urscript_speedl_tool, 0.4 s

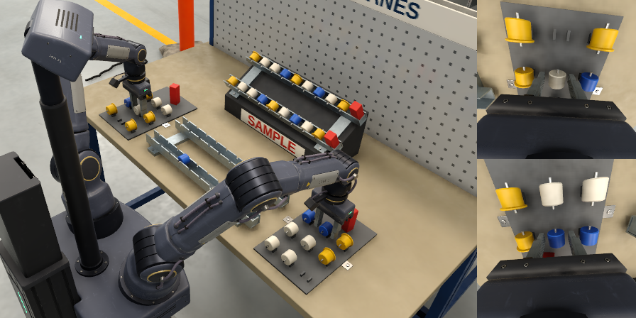R 284 993 893, 0 100 0, -67 0 74, 46. L -311 994 1432, 0 100 0, -68 0 73, 46. Base. Camera 1025, 3 65 76, 100 -4 0

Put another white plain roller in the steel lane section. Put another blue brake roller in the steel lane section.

speedl(in_tool([0.000, 0.000, 0.002, 0.00, 0.00, -0.01]), a=5) # right
rq_move(240) # right
speedl(in_tool([-0.001, 0.001, -0.001, 0.00, 0.00, 0.00]), a=5) # left
rq_move(255) # left
set_base([0.000, 0.000, 0.000])
